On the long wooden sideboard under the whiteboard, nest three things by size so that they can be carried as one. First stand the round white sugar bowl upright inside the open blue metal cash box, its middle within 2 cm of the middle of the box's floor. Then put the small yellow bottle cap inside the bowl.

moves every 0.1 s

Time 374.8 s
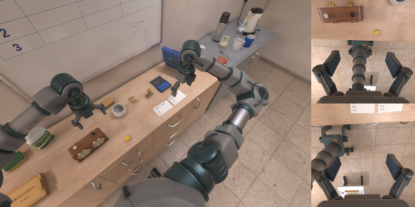C556 R533636362500600500576500565096e600615336 L434637321500600500576500564096e390595254 E460556

R500498498 L500499498500500500495
L502502499
L506507500500500500491
L510512501
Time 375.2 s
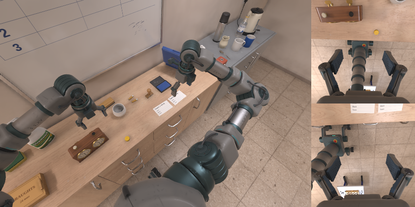C556 R533636362500600500576500565096e600615336 L435639321500600500576500564086e391596255 E460556

L514517503500500500496
L517522504
L519526503501500500495
L520529504
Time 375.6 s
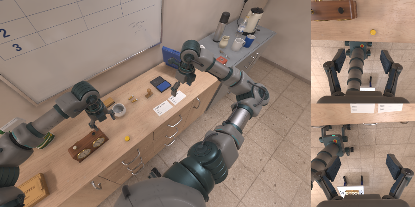C556 R533636362500600500576500565096e600615336 L443650324500600500576500564077e394601259 E460556

L520532504500500500495
L520535504
L519538504501500499496
L517538503
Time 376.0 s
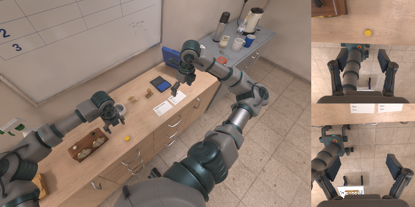C556 R533636362500600500576500565096e600615336 L452667326500600500576500565067e399609265 E460556

L514538502501500500495
L510536501
L508534500501500500496
L505531499
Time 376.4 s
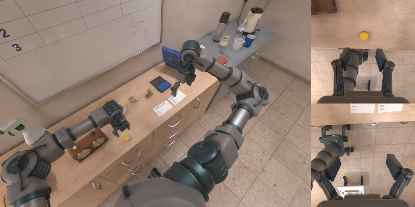C556 R533636362500600500576500565096e600615336 L456684327500600500576500565057e402619268 E460556

L503528499500500500495
L502522499
L501517498
L500510499
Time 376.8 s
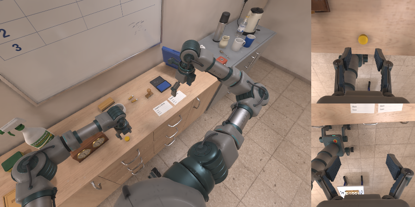C556 R533636362500600500576500565096e600615336 L457694327500600499576501565052e404625268 E460556

hold
L500499498
hold
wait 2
L499498498
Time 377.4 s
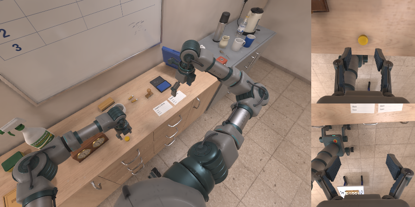C556 R533636362500600500576500565096e600615336 L457694327500600500576500565052e404625268 E460556

L499497497
hold
hold
hold
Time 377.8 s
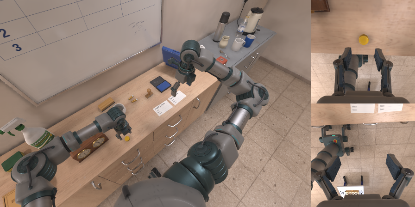C556 R533636362500600500576500565096e600615336 L457694327500600500576500565052e404625268 E460556

L500503499
L500507499501500500496
L500511499
L499515499500500500496
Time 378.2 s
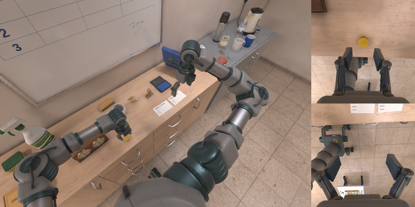C556 R533636362500600500576500565096e600615336 L457698327500600500576500565047e404627268 E460556

L500517499
L500518499
L500518499501500499500
L500516499501500499495
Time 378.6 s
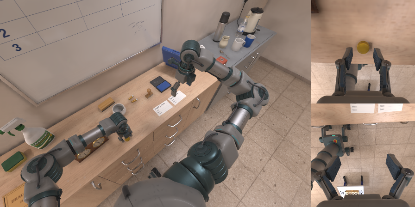C556 R533636362500600500576500565096e600615336 L457707327501600500576500565044e405632268 E460556

L499512499
L500508499
L500504499
hold
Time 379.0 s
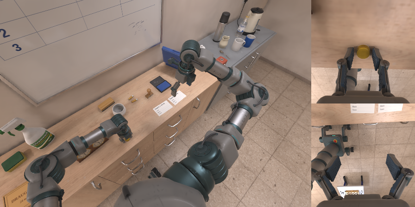C556 R533636362500600500576500565096e600615336 L457710327501600500576499565042e406634268 E460556

hold
L500498498500500500484
hold
hold
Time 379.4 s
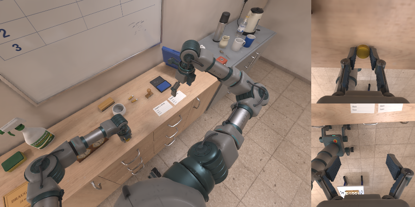C556 R533636362500600500576500565096e600615336 L457710327501600500576500565031e406634268 E460556

hold
hold
L500498499501500500493
L500498499501500500504
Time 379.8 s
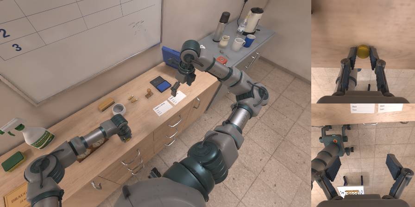C556 R533636362500600500576500565096e600615336 L457710327501600501576499565030e406634268 E460556

hold
hold
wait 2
R494499499e495504506 L500492499
R487500501501500501500e490508510 L499485499
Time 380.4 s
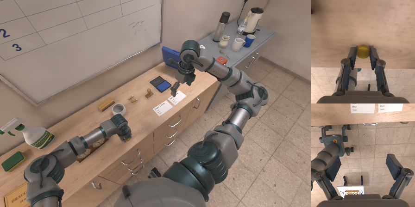C556 R532637362500600500576500565096e599616337 L457709327501600501576499565030e406634268 E460556

R482501502e487507512 L499480498
R479501502501500501500e485506513 L499478497499499500500
R475501501502500501500e482505514 L499474498
R472503501502499501500e479507515 L499471498500499500500
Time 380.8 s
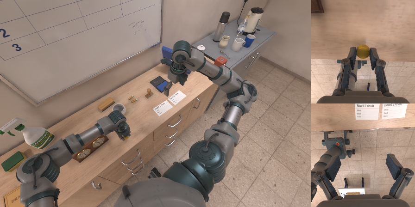C556 R524637364499600501576500564096e591619342 L456701327501600500576499565030e404628268 E460556

R469504501502499502500e476507515 L499467498500498500500
R466506501502500502500e477504514 L499464497
R464508502502500502500e474501514 L497461496500498500500
R462509502503500502500e475499513 L495459495
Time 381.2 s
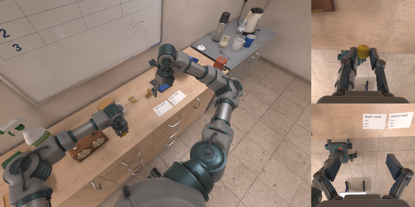C556 R508641365497600504576500565096e580621349 L456685326501600501574499567030e401620267 E460556

R459511501503500502500e475495512 L492458493499498500500
R459512501503499503500e473497511 L490458490499498500500
R458513501503499503500e472503510 L485458486499498500500
R458515501503500503500 L481459482499498500500
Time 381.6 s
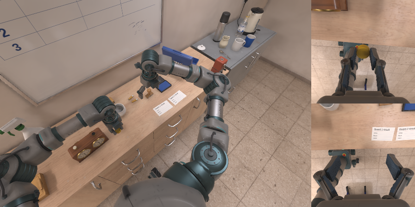C556 R490647367494600508575500566096e567620354 L451666322501600500572499569030e396610263 E460556

R457517500503500503500 L476464479500498501500
R458520500503499503500 L471470475499498501500
R459521501503499503500 L468476472499498500500
R461523501503500503500 L467482470499498500500
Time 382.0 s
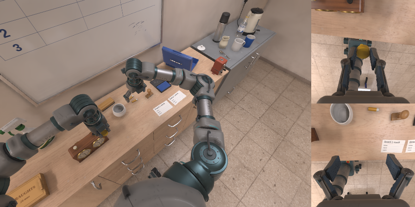C556 R472657368491599511575500566096e553625357 L439653313500600501570500572030e387604252 E460556

R463525500503500503500 L466486470499498500500
R466526500503499503500 L466489470499498500500
R469527501 L468492471499498500500
R473529501502500503500 L469494472499498500500e484498467
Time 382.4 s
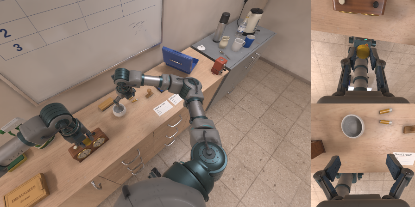C556 R458667369488598514575499567096e541630358 L427649302500600500568500573030e377603236 E460556

R477528502503500503500 L471496474499498500500
R481528502 L473497475
R484526503502500502500 L475497477500499501500
R487525503502500503500 L477498479500498501500
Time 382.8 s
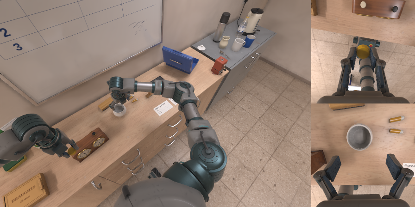C556 R447681370486597517575499567096e535636356 L413647290500600500566500575030e372602222 E460556

R491522503502499502500 L480498481
R494520503 L483498484499499500500
R496517502501500502500 L486498487
R498512502 L490498490
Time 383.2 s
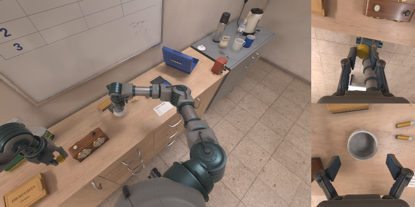C556 R444690372484597518574499567096e533640355 L406647284500600500565500576030e370604213 E460556

R500506501501500501500 L495499494
hold
hold
R501498500
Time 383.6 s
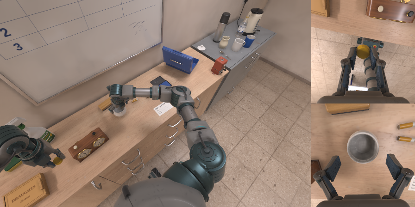C556 R443692372483597519574500567096e533641355 L404647282500600499565501576030e369604211 E460556

L501498499
hold
R501497499
R502496499 L502498500
hold
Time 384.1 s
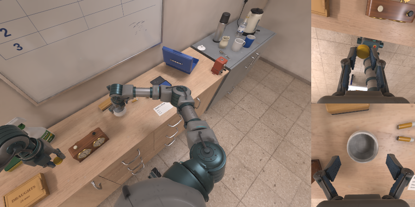C556 R444692372483597519574500567096e533640355 L404646282500600499565501576030e369604211 E460556

hold
hold
R500502499
R499505500
R499507500 L501499499
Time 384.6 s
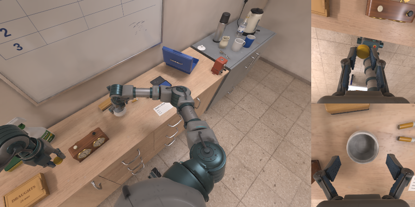C556 R443693372483597519574500567096e533641355 L404646282500600499565501576030e369604211 E460556

R499509501
R498511502
R498513502
R498514501
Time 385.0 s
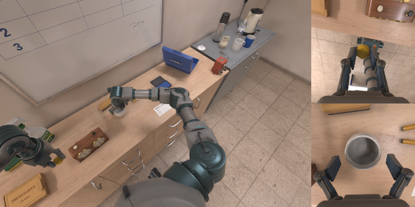C556 R442698373483597519574500567096e531643354 L404646282500600499565501576030e369604211 E460556

R498514502
R498514502
R498513502
R498512501
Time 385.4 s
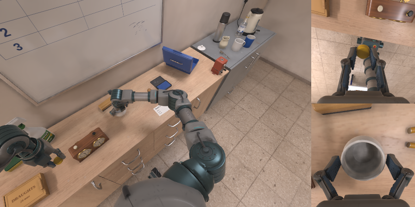C556 R441705375483597519574500567096e530646353 L404646282500600499565501576030e369604211 E460556

R499510501
R500508501
R500505500
hold
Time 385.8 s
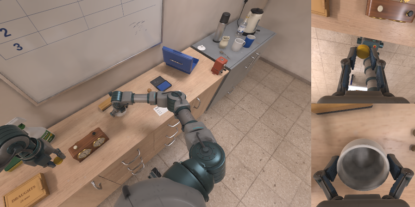C556 R440710375483597519574500567096e529648352 L404646282500600499565501576030e369604211 E460556

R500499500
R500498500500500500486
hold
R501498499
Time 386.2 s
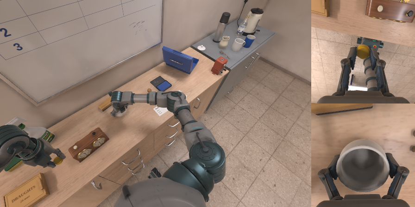C556 R440710375483597519574500567088e528648352 L404646282500600499565501576030e369604211 E460556

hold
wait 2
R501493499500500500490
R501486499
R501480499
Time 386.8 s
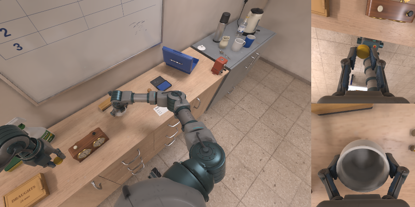C556 R440709375483597519574500567088e529646352 L404646282500600499565501576030e369604211 E460556

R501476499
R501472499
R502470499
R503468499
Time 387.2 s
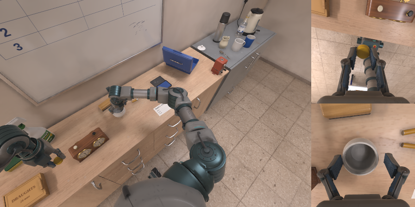C556 R440698375483597519574500567089e530642354 L404646282500600499565501576030e369604211 E460556

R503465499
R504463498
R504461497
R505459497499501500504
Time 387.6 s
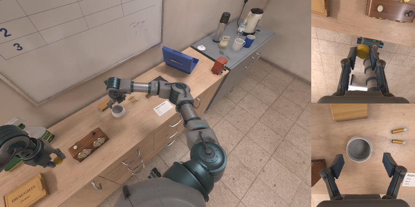C556 R442681375482597520574500567078e531635356 L404646282500600499565501576030e369604211 E460556

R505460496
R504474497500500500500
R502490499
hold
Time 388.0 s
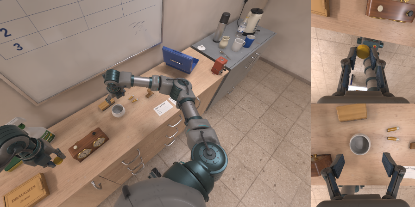C556 R443670374482597519574500567082e532630358 L404646282500600499565501576030e369604211 E460556

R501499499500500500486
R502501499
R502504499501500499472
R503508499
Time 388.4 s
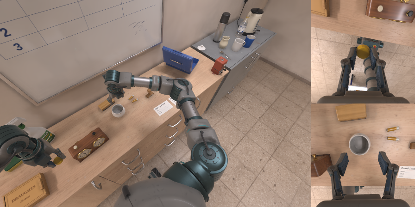C556 R443671374483597520574499567058e532630357 L404646282500600499565501576030e369604211 E460556

R503511500501500499484
R504513500502501498500
R504516500502501498490
R504518501502500498500
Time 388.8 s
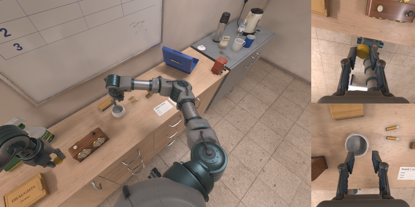C556 R445678374486597522575496566036e532633357 L404646282500600499565501576030e369604211 E460556

R504518502502500498500
R503519502502501498500
R502521503502501497500
R502520504503501497500
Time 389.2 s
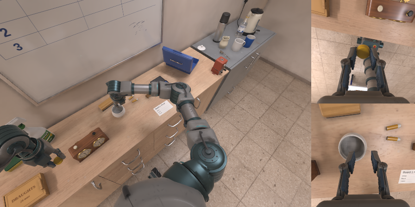C556 R446687376490596525575491565036e531636356 L404646282500600499565501576030e369604211 E460556

R502520504503501498500
R501519504502500498500
R501517504502500498497
R501515504502501498500
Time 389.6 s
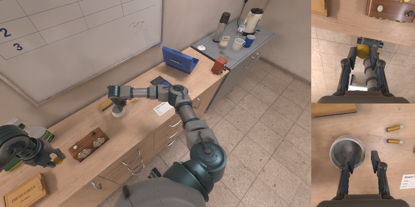C556 R446695378493596528575487565036e529639355 L404646282500600499565501576030e369604211 E460556

R501513503502501498500
R501510503
R501507502501500499500
R501504501
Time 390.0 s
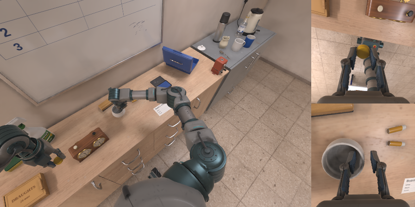C556 R446701379496595530575483564033e528641354 L404646282500600499565501576030e369604211 E460556

hold
hold
R500498499501500500485
hold
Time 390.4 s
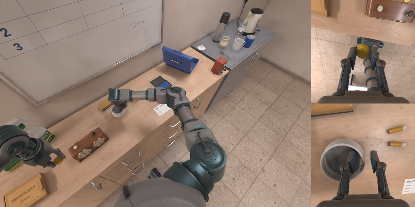C556 R446702380496595531575482563033e527641354 L404646282500600499565501576030e369604211 E460556

hold
hold
R501498499500500501482
hold
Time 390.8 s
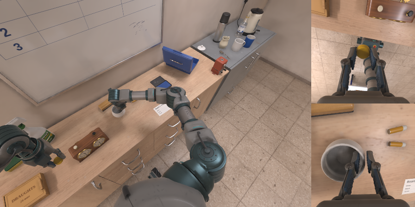C556 R446702380496595531575482563016e528641354 L404646282500600499565501576030e369604211 E460556

hold
hold
hold
R501498500500500500500
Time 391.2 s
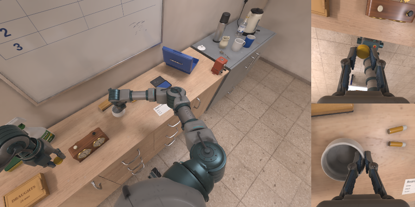C556 R446702380496595531575483563007e528641354 L404646282500600499565501576030e369604211 E460556

hold
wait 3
R501496499
R501493499
R500491499
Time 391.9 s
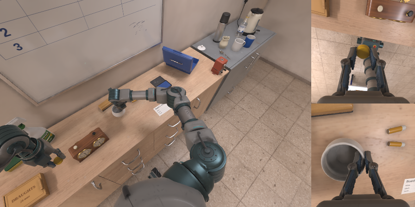C556 R446701380496595531575482564007e528641354 L404646282500600499565501576030e369604211 E460556

R500489499
R501488499
R501488499
R501491499
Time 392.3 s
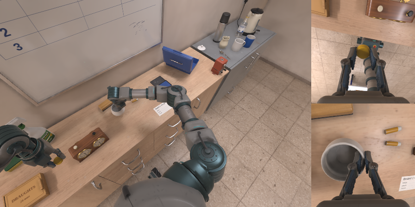C556 R446698380496595531575482563007e528639355 L404646282500600499565501576030e369604211 E460556

R501493499
R501495499
hold
hold
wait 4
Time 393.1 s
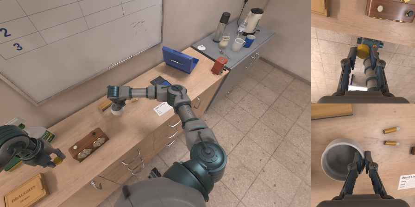C556 R446696380496595531575483563007e528639355 L404646282500600499565501576030e369604211 E460556

R501492499
R501487499
R501482499
R501480499
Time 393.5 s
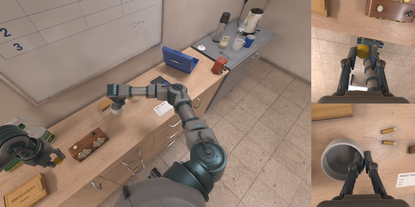C556 R446693380496595531575482564007e528637355 L404646282500600499565501576030e369604211 E460556

R501477499
R502473499
R503470498
R503467498
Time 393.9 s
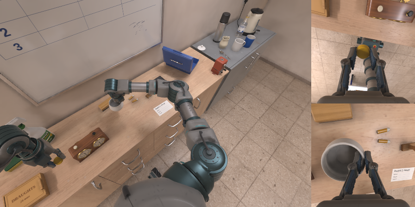C556 R447683379496595531575483564007e529632356 L404646282500600499565501576030e369604211 E460556

R504466498
R505465498
R506464498
R507463497e500490501
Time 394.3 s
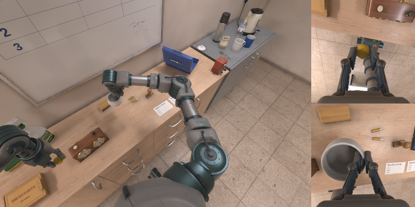C556 R448668379496595531575483564007e530625358 L404646282500600499565501576030e369604211 E460556

R508464497e500489501
R509466498
R509467498
R510469497e504479501
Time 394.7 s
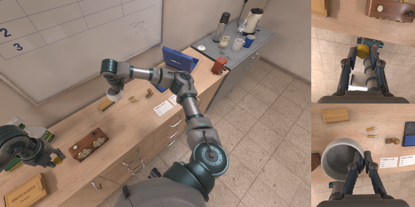C556 R452652378496595531575483564007e532620358 L404647282500600499565501576030e369604211 E460556

R510471497e505477501
R509473497e505478500
R508478497e505481500 Le500503502
R507480497e505480499 Le500503502
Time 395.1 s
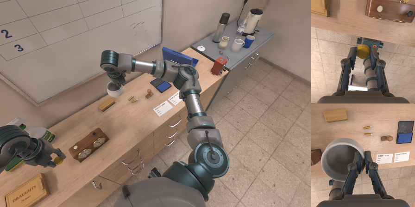C556 R455641378496595531575483563007e535610359 L404647282500600500565500576030e369604211 E460556

R507486498e505487499
R505485499e502489499
R504492498e501493499
Re497498500
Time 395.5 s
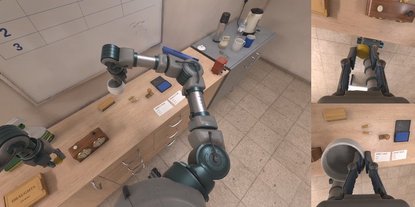C556 R458636377496595531575483564007e538604358 L404646282500600499565501576030e369604211 E460556

hold
hold
hold
B500497500
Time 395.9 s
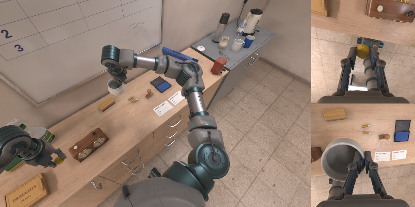C556 R457638377496595531575482563007e537606359 L404648282500600499565501576030e369605211 E460556

B500492500
B500485500
B500479500
B500474500
